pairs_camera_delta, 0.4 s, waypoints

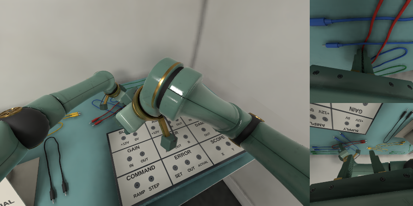R -76 39 373, -49 28 82, -61 57 -56, 40. L -151 0 717, 25 42 87, -77 -46 44, 2. Base. Head -7 45. Camera 525, 0 -70 -71

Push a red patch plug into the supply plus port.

R: position x=+1 y=-2 z=+1 | L: position x=-1 y=-25 z=-29 rotation rx=+0.0 ry=-0.1 rz=+2.0 grip=-2 | base forward=+0 left=+0 turn_left=+0.0
